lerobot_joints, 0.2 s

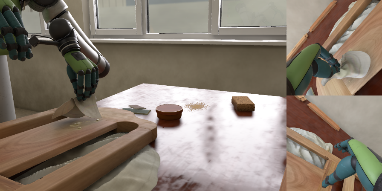R joints 69 16 -53 88 47 -86 28, 624 0 287, 0 0 -100, 89 46 0, 96, tips 15 -12 123, 21 106 124, 4 106 125, -13 107 122, -28 104 102. L joints 12 32 -25 133 10 -101 48, 437 211 121, 0 1 -100, -98 -21 0, 0, tips 15 -37 125, 22 -48 125, 7 -49 126, -12 -47 122, -28 -48 109. Camera 1257 -77 342, -82 51 -26, 53 84 -3
{"right_j1.pos": 69.4, "right_j2.pos": 15.8, "right_j3.pos": -52.9, "right_j4.pos": 88.1, "right_j5.pos": 47.4, "right_j6.pos": -86.3, "right_j7.pos": 28.1, "right_grip.pos": 100, "right_thumb_x.pos": 14.9, "right_thumb_y.pos": -12.0, "right_thumb_z.pos": 123.1, "right_index_x.pos": 21.1, "right_index_y.pos": 105.6, "right_index_z.pos": 124.2, "right_middle_x.pos": 3.9, "right_middle_y.pos": 106.3, "right_middle_z.pos": 125.3, "right_ring_x.pos": -12.6, "right_ring_y.pos": 106.7, "right_ring_z.pos": 121.6, "right_little_x.pos": -28.1, "right_little_y.pos": 104.3, "right_little_z.pos": 102.2, "left_j1.pos": 12.1, "left_j2.pos": 32.5, "left_j3.pos": -25.0, "left_j4.pos": 132.9, "left_j5.pos": 9.7, "left_j6.pos": -100.5, "left_j7.pos": 47.9, "left_grip.pos": 0, "left_thumb_x.pos": 14.8, "left_thumb_y.pos": -37.2, "left_thumb_z.pos": 125.2, "left_index_x.pos": 21.7, "left_index_y.pos": -48.2, "left_index_z.pos": 125.0, "left_middle_x.pos": 6.6, "left_middle_y.pos": -49.1, "left_middle_z.pos": 126.0, "left_ring_x.pos": -12.4, "left_ring_y.pos": -47.1, "left_ring_z.pos": 121.9, "left_little_x.pos": -27.9, "left_little_y.pos": -48.5, "left_little_z.pos": 109.4}

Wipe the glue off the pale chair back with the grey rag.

{"right_j1.pos": 69.4, "right_j2.pos": 15.8, "right_j3.pos": -52.8, "right_j4.pos": 88.1, "right_j5.pos": 47.4, "right_j6.pos": -86.3, "right_j7.pos": 28.1, "right_grip.pos": 100, "right_thumb_x.pos": 14.9, "right_thumb_y.pos": -12.0, "right_thumb_z.pos": 123.1, "right_index_x.pos": 21.1, "right_index_y.pos": 105.6, "right_index_z.pos": 124.3, "right_middle_x.pos": 3.9, "right_middle_y.pos": 106.3, "right_middle_z.pos": 125.3, "right_ring_x.pos": -12.6, "right_ring_y.pos": 106.7, "right_ring_z.pos": 121.6, "right_little_x.pos": -28.1, "right_little_y.pos": 104.3, "right_little_z.pos": 102.2, "left_j1.pos": 10.5, "left_j2.pos": 30.3, "left_j3.pos": -28.8, "left_j4.pos": 128.9, "left_j5.pos": 4.9, "left_j6.pos": -96.0, "left_j7.pos": 49.2, "left_grip.pos": 0, "left_thumb_x.pos": 20.2, "left_thumb_y.pos": -75.8, "left_thumb_z.pos": 105.7, "left_index_x.pos": 18.3, "left_index_y.pos": -28.7, "left_index_z.pos": 115.0, "left_middle_x.pos": 4.8, "left_middle_y.pos": -37.1, "left_middle_z.pos": 119.4, "left_ring_x.pos": -12.4, "left_ring_y.pos": -47.5, "left_ring_z.pos": 121.9, "left_little_x.pos": -27.9, "left_little_y.pos": -48.5, "left_little_z.pos": 109.4}
